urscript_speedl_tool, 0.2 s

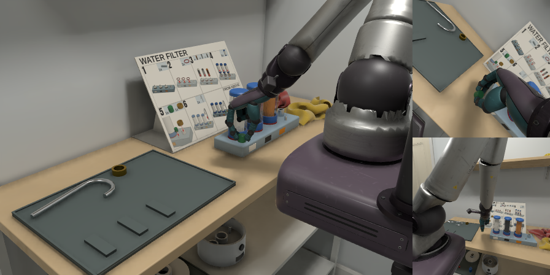R 95 382 913, -1 100 0, -91 0 43, 14, tips 16 31 124, 23 59 125, 5 61 125, -10 43 55, -22 42 51. Base. Camera 484, 0 39 92, 100 0 0

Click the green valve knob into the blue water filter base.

speedl(in_tool([-0.192, -0.053, -0.008, 0.01, 0.00, 0.70]), a=5)
rq_move(255)
set_thumb([0.000, 0.000, 0.000])
set_index([0.000, 0.000, 0.000])
set_middle([0.000, 0.000, 0.000])
set_ring([0.000, 0.000, 0.000])
set_little([0.000, 0.000, 0.000])
set_base([0.000, 0.000, 0.00])
